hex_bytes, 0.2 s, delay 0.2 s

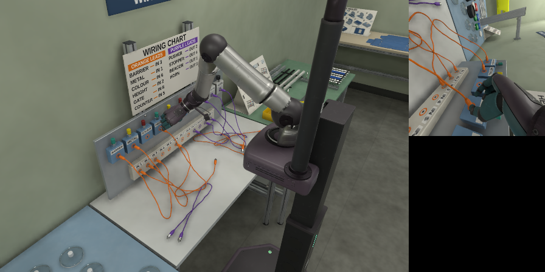R -184 795 1201, -54 76 37, -56 0 -83, 11, tips 15 28 124, 15 65 125, 7 43 74, -10 41 66, -22 40 59. Base. Camera 1055, 0 58 82, 100 0 0

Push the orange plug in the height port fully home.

8127FF836800800800E32800800800800800800800800800800800800800800800800800800
